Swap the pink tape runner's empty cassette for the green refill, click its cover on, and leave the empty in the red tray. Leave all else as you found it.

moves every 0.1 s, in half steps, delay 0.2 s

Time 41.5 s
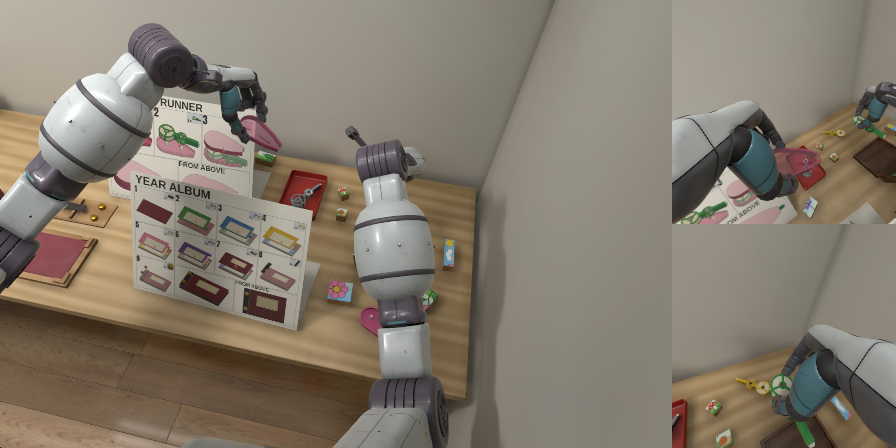C552 R534707443481594529584500554021t521529653i522585655m509556578e532699305 L456666444524597489458500409031t521478653i522409655m508444578e354666359

B461536445
B461536446
B463534450
B467530455
B473525462
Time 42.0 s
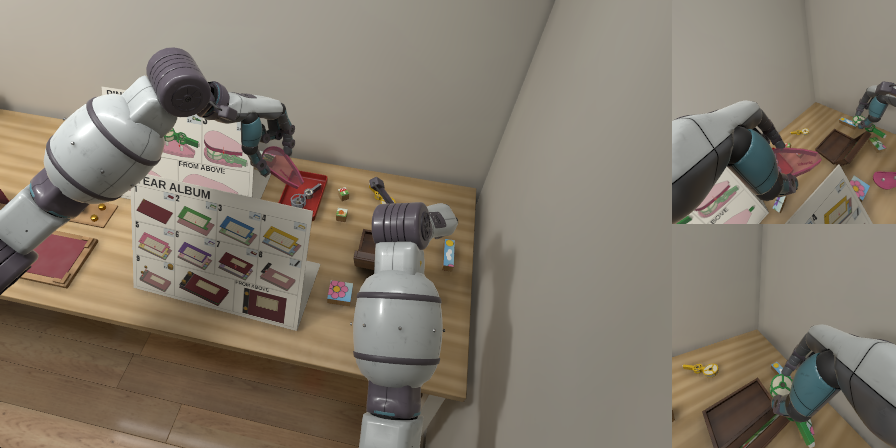C552 R548707399488594532594500535021t521529653i522585655m509556578e519699268 L472665417521597485440500420030t521478653i522409655m508444578e355666356

B480519471
B487512481
B494505492
R506504503498500500500
hold
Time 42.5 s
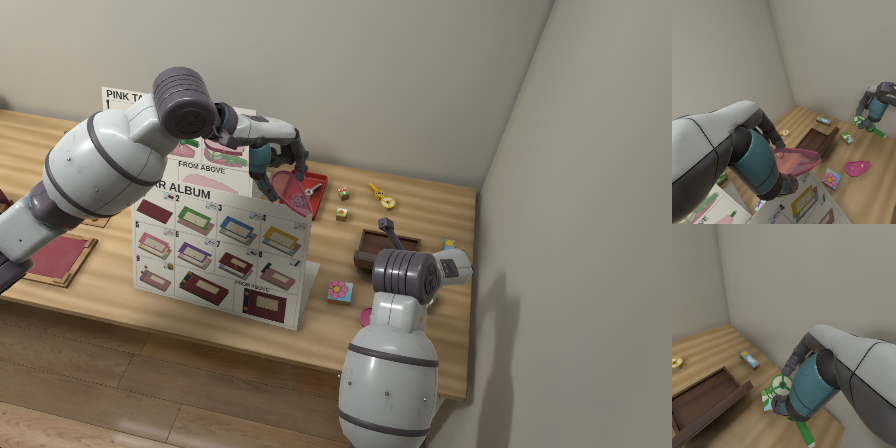C552 R551706375492594534597500524021t521529653i522585655m509556578e506699246 L478665401519597483431501427030t521478653i522409655m508444578e355666354

R502502500
hold
hold
hold
hold
